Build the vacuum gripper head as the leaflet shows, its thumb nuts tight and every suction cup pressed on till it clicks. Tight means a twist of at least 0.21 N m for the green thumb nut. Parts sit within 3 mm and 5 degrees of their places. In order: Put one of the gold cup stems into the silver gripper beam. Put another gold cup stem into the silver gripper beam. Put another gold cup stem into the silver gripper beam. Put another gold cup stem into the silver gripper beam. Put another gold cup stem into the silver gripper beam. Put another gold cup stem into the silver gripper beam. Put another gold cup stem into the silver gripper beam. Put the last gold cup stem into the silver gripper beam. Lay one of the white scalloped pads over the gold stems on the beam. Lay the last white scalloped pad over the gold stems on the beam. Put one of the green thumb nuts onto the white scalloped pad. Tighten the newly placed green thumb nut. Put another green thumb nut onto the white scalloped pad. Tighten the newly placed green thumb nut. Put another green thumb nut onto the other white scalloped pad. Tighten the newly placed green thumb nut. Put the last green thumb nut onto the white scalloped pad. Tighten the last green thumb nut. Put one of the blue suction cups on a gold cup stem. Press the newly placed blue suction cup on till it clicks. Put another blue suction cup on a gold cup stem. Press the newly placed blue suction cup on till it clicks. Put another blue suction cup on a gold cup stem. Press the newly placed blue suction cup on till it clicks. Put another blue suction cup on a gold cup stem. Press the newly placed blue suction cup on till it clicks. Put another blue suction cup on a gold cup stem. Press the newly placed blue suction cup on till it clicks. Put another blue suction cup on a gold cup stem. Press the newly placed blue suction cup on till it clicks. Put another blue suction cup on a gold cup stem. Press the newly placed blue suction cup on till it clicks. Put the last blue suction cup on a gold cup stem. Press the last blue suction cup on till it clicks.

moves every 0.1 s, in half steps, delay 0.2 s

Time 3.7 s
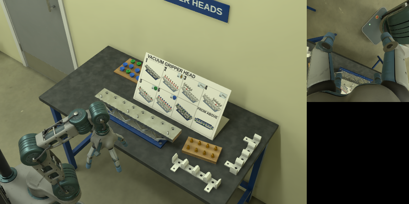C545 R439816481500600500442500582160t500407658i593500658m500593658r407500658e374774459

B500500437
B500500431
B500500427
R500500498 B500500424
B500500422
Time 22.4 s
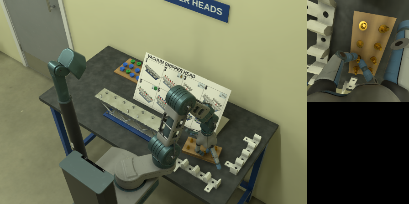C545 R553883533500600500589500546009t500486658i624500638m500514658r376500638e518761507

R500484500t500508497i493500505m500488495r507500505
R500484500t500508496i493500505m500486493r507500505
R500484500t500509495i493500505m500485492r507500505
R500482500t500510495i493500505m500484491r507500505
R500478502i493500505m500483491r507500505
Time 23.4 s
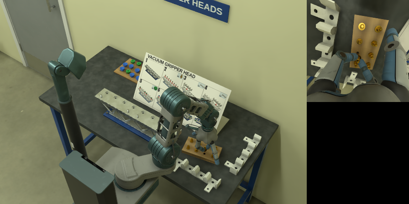C545 R553875533500600500589500546006t500487658i606500652m500513658r395500652e512758502

hold
hold
Ri498500501m500480489r502500501
R500488500
R498468500
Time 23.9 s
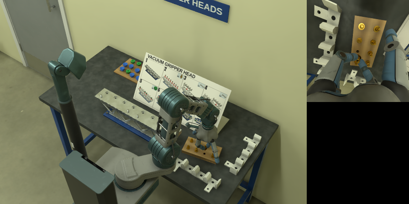C545 R553872533500600500589500546006t500487657i603500653m500513658r397500654e510758501

R496442501t500512494i498500501r502500501
R493422503
R482414511
R463416525
R441438542i498500501m500480488r502500501e459502482
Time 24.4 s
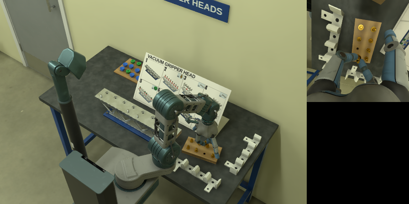C545 R553861533501600500589499546006t500487657i601500654m500512658r399500655e503757497

R426466555
R419488560
R415498563500500502500
R413500563
R413500563
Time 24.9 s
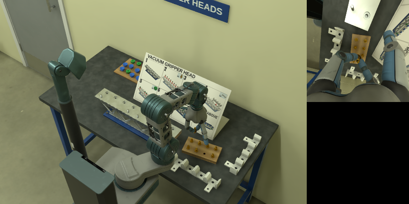C545 R537847544501600500589499546006t500487657i599500655m500512658r401500655e492757493

R415500563
R415502563
R415502561
R415500561
R415500563
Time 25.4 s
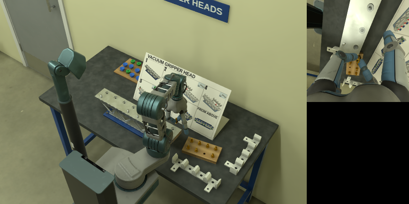C545 R515848560501600500589500546006t500487657i599500655m500512658r401500655e488758498

R415500563
R416500563
R416502563
R415502563
R415500563
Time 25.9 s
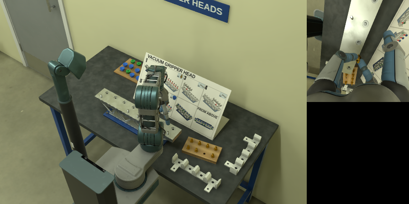C545 R492848577501600499589500546006t500487657i599500655m500512658r401500655e484757510

R415498561
R415500561
R415500561
R415500561
R415500563
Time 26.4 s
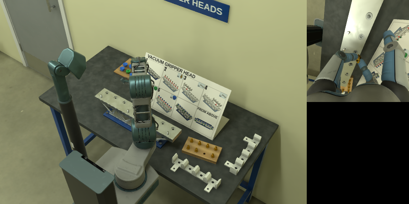C545 R470848593500600499589500546006t500487657i599500655m500512658r401500655e476757526

R415502563
R413502563
R415502561
R415502561
R417502561
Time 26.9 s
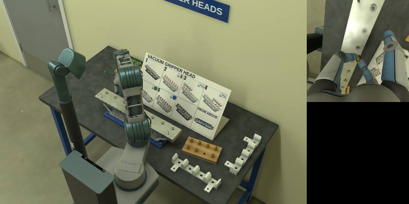C545 R447848610500600499589500546006t500487657i599500655m500512658r401500655e464760544

R420500558
R429500553
R443500544
R459500531
R476500518
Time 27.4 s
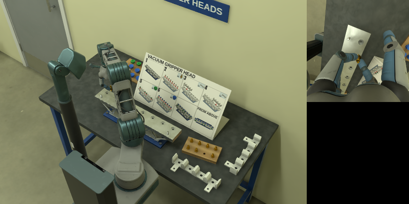C545 R426849625500600499589500546006t500487657i599500655m500512658r401500655e450767559

R491500506
hold
hold
hold
R500512500
